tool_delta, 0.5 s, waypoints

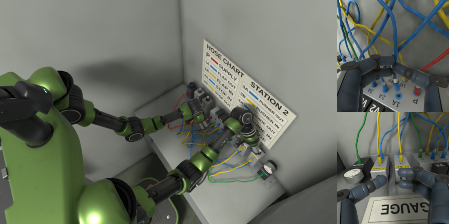R 292 1046 419, 7 100 5, -55 0 84, 18, tips 0 -18 130, 12 16 131, -12 17 131. L 104 1188 603, 35 88 -32, -30 43 85, 0, tips 0 8 129, 12 -6 131, -12 -6 131. Base. Camera 1277, -8 85 52, 100 10 0

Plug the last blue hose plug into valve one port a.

R500500500500500500499t500500500i500500500m500500500 L487508503501501506500t500493496i500506496m500506496 B500500500
